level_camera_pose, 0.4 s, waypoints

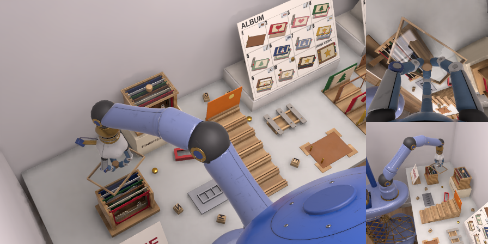R -213 1241 762, -1 100 0, 52 0 86, 15, tips 0 -16 146, 14 8 146, -13 7 146. Base. Camera 1424, 0 80 60, 100 0 0
R447810440499600500552500586015t500500500i500500500m500500500 B500500500

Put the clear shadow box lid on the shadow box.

R450810432500600500574500567000t500520489i474484481m525487483
